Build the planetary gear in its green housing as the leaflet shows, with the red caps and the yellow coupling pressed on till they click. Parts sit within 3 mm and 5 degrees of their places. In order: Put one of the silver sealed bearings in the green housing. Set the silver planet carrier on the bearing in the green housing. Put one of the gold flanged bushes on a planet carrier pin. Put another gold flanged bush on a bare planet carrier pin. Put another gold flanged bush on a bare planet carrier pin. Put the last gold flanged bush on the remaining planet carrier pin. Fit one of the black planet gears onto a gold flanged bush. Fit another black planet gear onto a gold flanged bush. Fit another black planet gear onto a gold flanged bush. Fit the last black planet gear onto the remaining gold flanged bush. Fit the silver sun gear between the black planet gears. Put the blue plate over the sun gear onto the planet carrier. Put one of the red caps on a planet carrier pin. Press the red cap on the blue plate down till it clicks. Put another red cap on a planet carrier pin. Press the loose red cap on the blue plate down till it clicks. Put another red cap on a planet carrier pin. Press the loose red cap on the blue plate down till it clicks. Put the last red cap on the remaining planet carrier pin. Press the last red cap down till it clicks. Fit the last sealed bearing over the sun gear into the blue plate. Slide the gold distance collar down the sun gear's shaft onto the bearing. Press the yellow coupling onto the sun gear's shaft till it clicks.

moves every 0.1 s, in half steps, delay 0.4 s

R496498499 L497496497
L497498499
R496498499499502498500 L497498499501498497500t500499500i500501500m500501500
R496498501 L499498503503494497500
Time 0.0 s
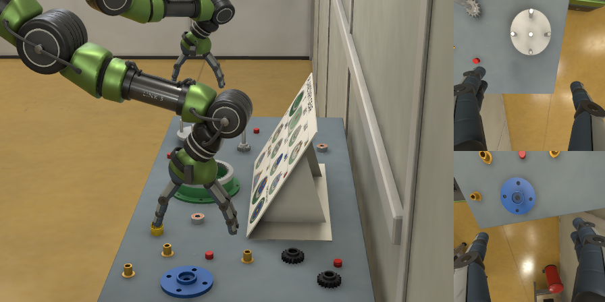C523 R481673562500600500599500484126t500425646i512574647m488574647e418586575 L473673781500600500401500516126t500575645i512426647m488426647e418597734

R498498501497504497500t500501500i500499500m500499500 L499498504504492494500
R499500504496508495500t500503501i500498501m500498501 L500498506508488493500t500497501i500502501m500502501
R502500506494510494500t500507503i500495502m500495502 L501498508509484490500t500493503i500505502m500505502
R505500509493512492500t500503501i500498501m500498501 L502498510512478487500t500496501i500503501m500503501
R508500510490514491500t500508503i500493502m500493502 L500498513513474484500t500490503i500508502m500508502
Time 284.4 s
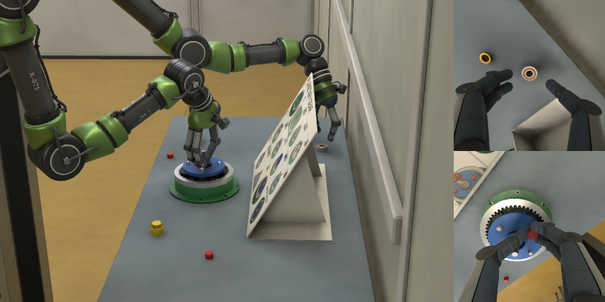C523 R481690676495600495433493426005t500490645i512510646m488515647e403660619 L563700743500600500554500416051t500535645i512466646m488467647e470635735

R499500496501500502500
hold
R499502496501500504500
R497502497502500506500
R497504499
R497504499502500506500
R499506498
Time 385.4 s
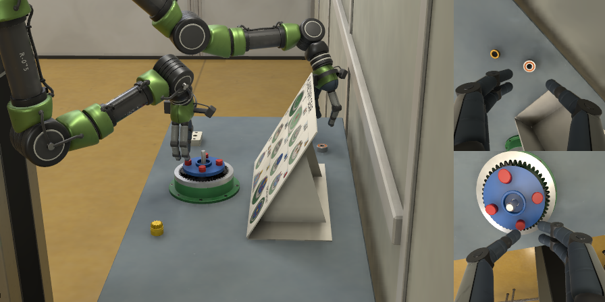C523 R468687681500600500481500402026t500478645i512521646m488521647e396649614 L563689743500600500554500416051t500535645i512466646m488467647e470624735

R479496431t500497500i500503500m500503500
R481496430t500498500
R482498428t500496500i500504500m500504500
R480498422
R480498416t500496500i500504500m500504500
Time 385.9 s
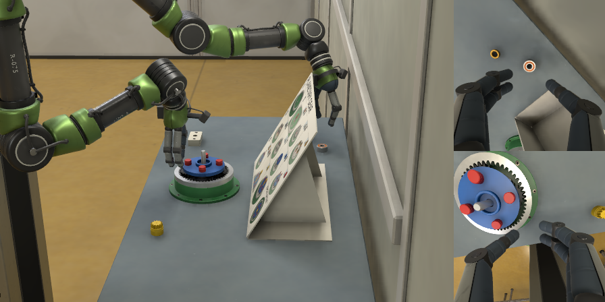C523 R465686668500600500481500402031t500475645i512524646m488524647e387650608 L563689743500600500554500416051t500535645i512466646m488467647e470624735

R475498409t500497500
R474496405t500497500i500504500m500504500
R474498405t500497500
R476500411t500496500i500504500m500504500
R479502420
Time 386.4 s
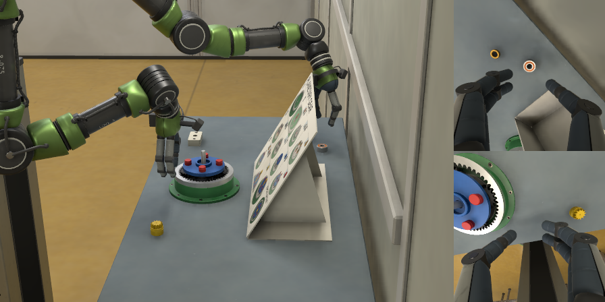C523 R462686655500600500481500402040t500471646i512528647m488528647e380649605 L563689743500600500555500416051t500535645i512466646m488467647e470624735

R481502430t500497500i500503500m500503500
R485502442
R487500454i500502500
R491500463
R492498473
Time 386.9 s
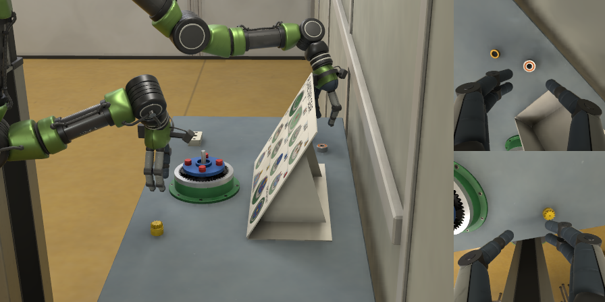C523 R457686637500600501481500402049t500466645i512533647m488533647e370648606 L563689743500600500555500416051t500535645i512466646m488467647e470624735

hold
hold
R497500497
hold
hold
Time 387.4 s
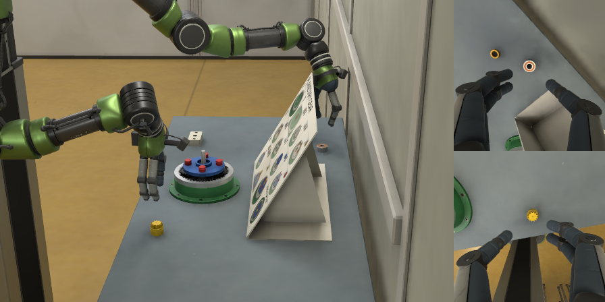C523 R455686627500600500481500402053t500464645i512535647m488534647e367647609 L563689743500600500555500416051t500535645i512466646m488467647e470624735

R497504499 L497502499
R497518499e502518499 L497516499e503516501
R497536499e502536499 L497534499e503534501
R497550499e502552499 L497550499e503550501
R499556498e502558499 L497554499e503554501
R499550498e503556501 L497548499e502554499
R499534498e503540501 L497532499e502538499
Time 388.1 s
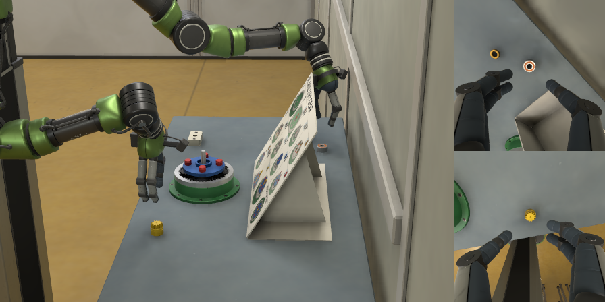C523 R455686627500600500481500402053t500464645i512535646m488534647e366647609 L563689743500600500555500416051t500535645i512466646m488467647e470624735

hold
hold
hold
L497508497
L499516496
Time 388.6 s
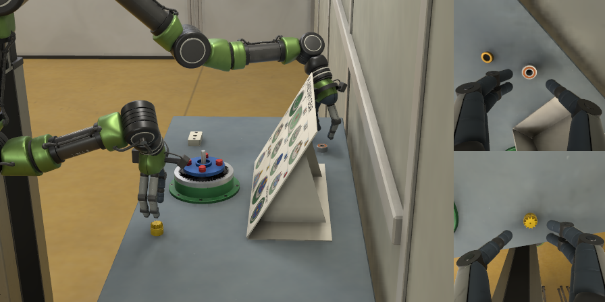C523 R455697627500600500481500402053t500464645i512535646m488534647e367658609 L563700743500600500554500416051t500535645i512466646m488467647e470635735

L500522494
L500524494m500501500
L501524496t500496500i500503500m500503500
L497524499t500497500
L498522501
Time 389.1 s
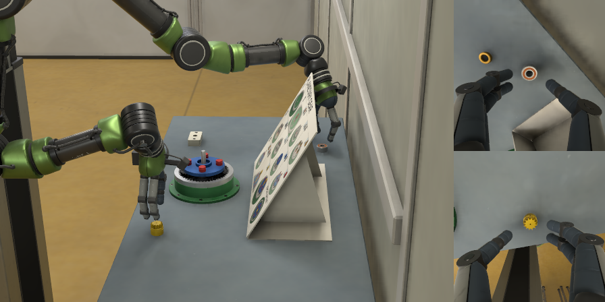C523 R455697627500600500481500402053t500464645i512535646m488534647e367658609 L563701742500600500555500416051t500535645i512466646m488467647e470635735

L498520501i500500501m500501500
L497518499i500501500
L497514499
L497512499i500501500
L497510499
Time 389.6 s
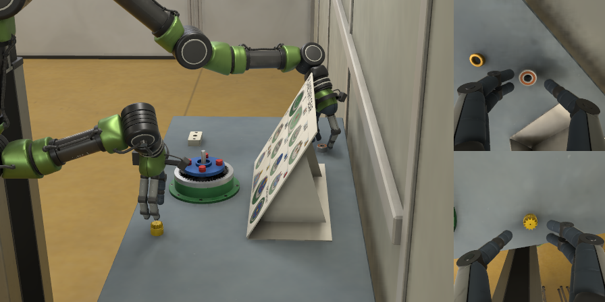C523 R455697627500600500481500402053t500464645i512535646m488534647e367658609 L563707742500600500554500416046t500532645i512469646m488469647e471633735

hold
hold
hold
hold
Lt500495500i500506500m500505500
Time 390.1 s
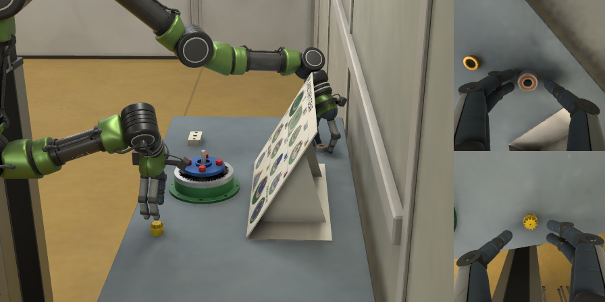C523 R455697627500600500481500402053t500464645i512535646m488534647e367658609 L563710742500600500554500416046t500532645i512469647m488469647e472633735

hold
Lt500495500m500505500
Lt500495500i500506500m500505500
Lt500495500i500506500m500505500
Lt500495500i500506500m500505500
Lt500495500i500501500m500505500
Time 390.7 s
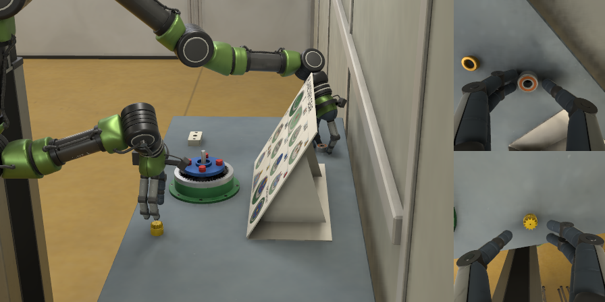C523 R455697627500600500481500402053t500464645i512535646m488534647e367658609 L563710742500600500554500416038t500528645i512474647m488473647e472633735

Lt500498500m500505500
Lt500501500m500506500
Lt500497499i500505499m500502499
Lt500493498i500507498m500504498
hold
hold
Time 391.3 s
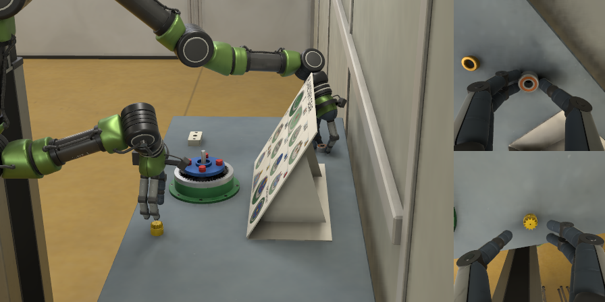C523 R455697627500600500481500402053t500464645i512535646m488534647e367658609 L563710742500600500555500416027t500522646i512478647m488479647e472633735

L497488499t500493498m500505499
L497478499i500506498
L494464500
L488454502t500492497m500505498
L480448503
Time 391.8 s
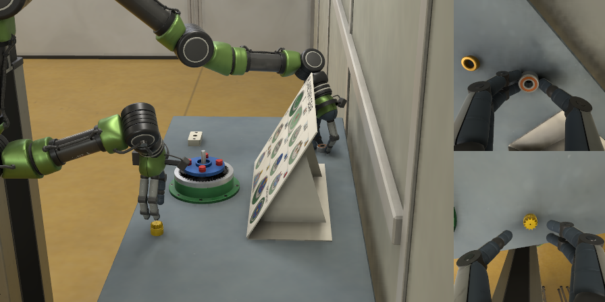C523 R455697627500600500481500402053t500464645i512535646m488534647e367658609 L563710742500600500554500416025t500522645i512480647m488480647e472633735

L467448503m500506498
L455454504500498500500i500508498
L446460505t500491498m500507498
L441466507m500508498
L437470508
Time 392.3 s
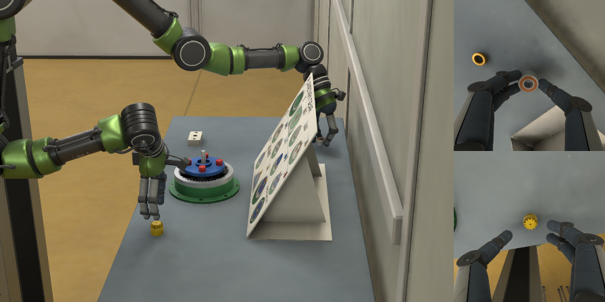C523 R455697627500600500481500402053t500464645i512535646m488534647e367658609 L562704742501600500554500416024t500521645i512480647m488480647e469635735

L428470507499498503500t500491497i500509497
L420468508
L408464510501496502500
L399460514
L390458513500496500500
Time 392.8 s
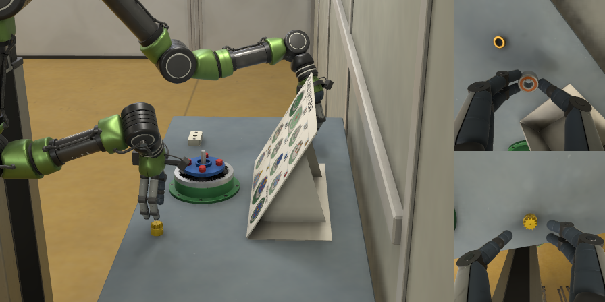C523 R455697627500600500481500402053t500464645i512535646m488534647e367658609 L552696744501600500555500417024t500521645i512480647m488480647e459644734

L388458509
L389458498500496500500
L391460487501496502500
L396460472501494502500
L401460457499494503500
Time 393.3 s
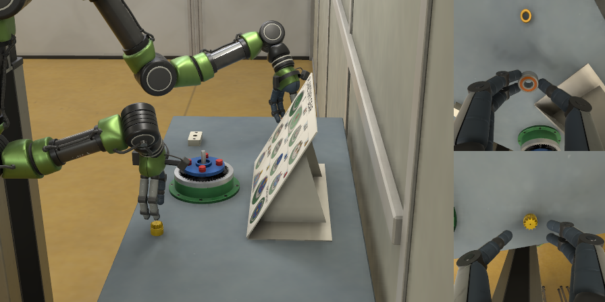C523 R455697627500600500481500402053t500464645i512535646m488534647e367658609 L535690746501600500557500418024t500521645i512480647m488480647e445652732

L409462444499494503500
L415464431499494503500
L424468419500492500500
L430470413500492500500
L438474412500492500500
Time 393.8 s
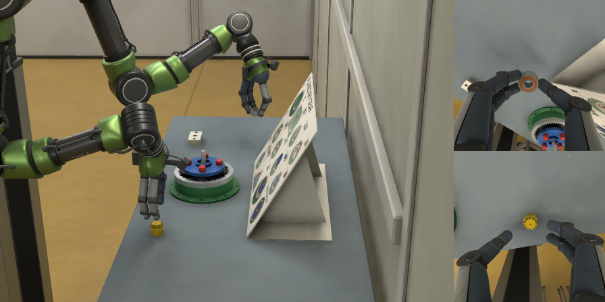C523 R455697627500600500481500402053t500464645i512535646m488534647e367658609 L514682744501600500560500420024t500521645i512480647m488480647e429658727

L445476414498494501500
L451480413498494501500
L455484412
L454486410500496500500
L457488411500496500500
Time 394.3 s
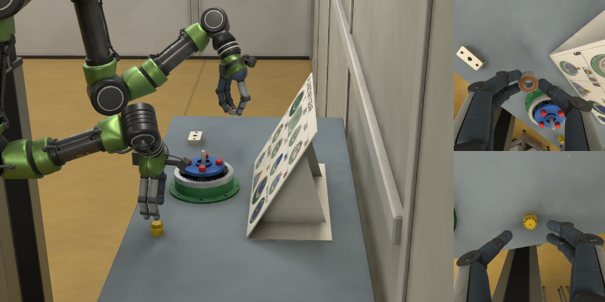C523 R455697626500600500481500402053t500464645i512535646m488534647e367658609 L499675728501600501564500423024t500521645i512480647m488480647e415661720

L461490410
L466494412
L467496416
L469500420
L471500427
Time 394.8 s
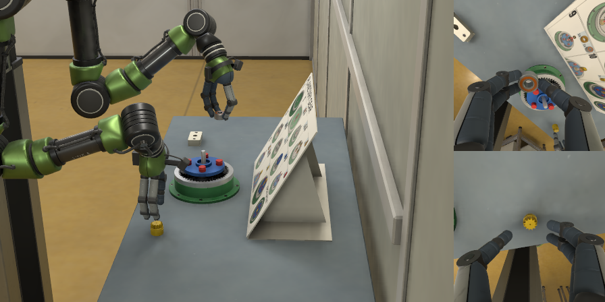C523 R455697626500600500481500402053t500464645i512535646m488534647e367658609 L489672709501600501566500425024t500521645i512480647m488480647e403661718

L474502435
L478500444
L481500454
L485498465
L489498474
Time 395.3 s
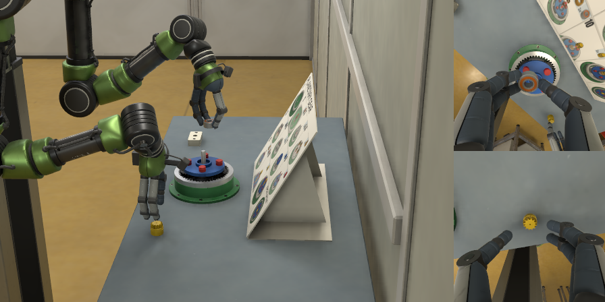C523 R455697626500600500481500402053t500464645i512535646m488534647e367658609 L483672693501600501567500426024t500521645i512480647m488480647e399660720

hold
hold
L497498499498500501500
hold
hold
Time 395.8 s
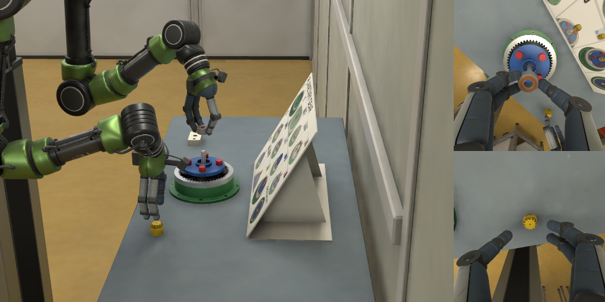C523 R455697626500600500481500402053t500464645i512535646m488534647e367658609 L480672685501600501567500426024t500521645i512480647m488480647e398660721

hold
L498506501
L498516501
L498528501502500499500
L499536503
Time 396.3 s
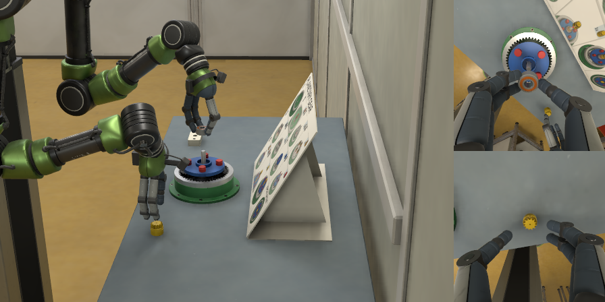C523 R455697626500600500481500402053t500464645i512535646m488534647e367658609 L480672685500600500567500426024t500521645i512480647m488480647e398660721

L498536501503500501500
L500532500
L500526500
L500522500
L498518501
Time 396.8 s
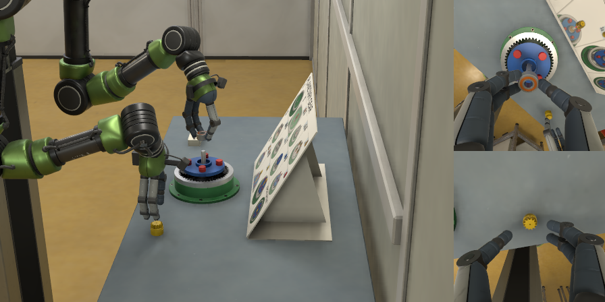C523 R455697626500600500481500402053t500464645i512535646m488534647e367658609 L480676685500600501567500426024t500521645i512480647m488480647e396660722

L496514499
hold
L497504499
hold
hold
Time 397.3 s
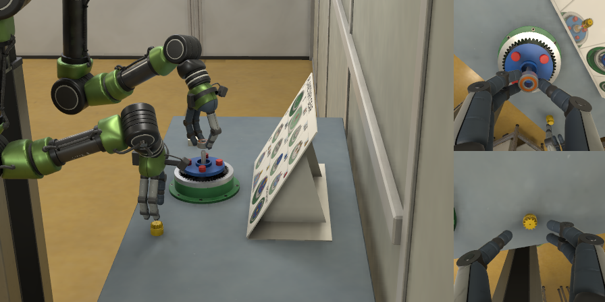C523 R455697626500600500481500402053t500464645i512535646m488534647e367658609 L480682685500600501567501425024t500521645i512480647m488480647e394660722

hold
hold
hold
L499498503
hold
L499500503
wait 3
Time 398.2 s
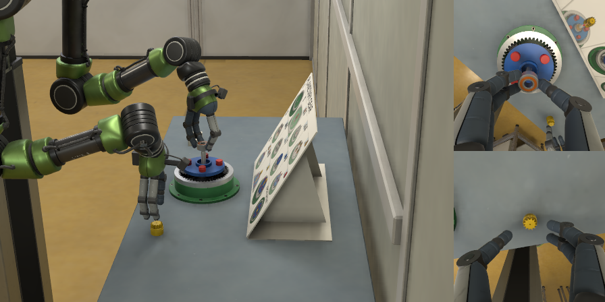C523 R455697626500600500481500402053t500464645i512535646m488534647e367658609 L480683685500600501567501426024t500521645i512480647m488480647e394660723

L497500499
L499502498
L499504498
L498506501
L498508501
L498510501
L498510501
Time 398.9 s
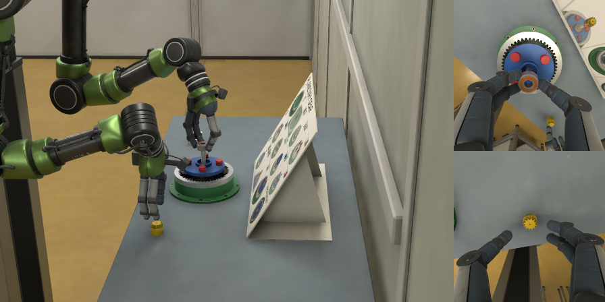C523 R455697626500600500481500402053t500464645i512535646m488534647e367658609 L480683685500600501567501426024t500521645i512480647m488480647e393660723

L497508499
L497508499
L497508499
L498506501
hold
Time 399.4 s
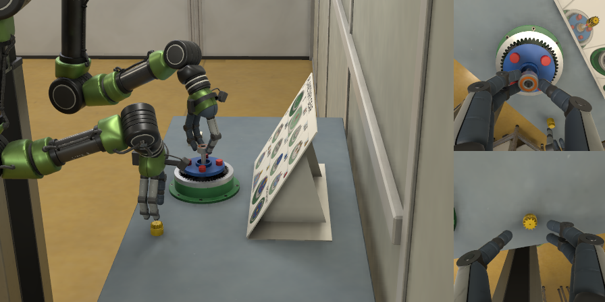C523 R455697626500600500481500402053t500464645i512535646m488534647e367658609 L480685685500600501567501426024t500521645i512480647m488480647e393660723

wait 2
L498504501
L498508501
L500514500
L500516500
L498516501
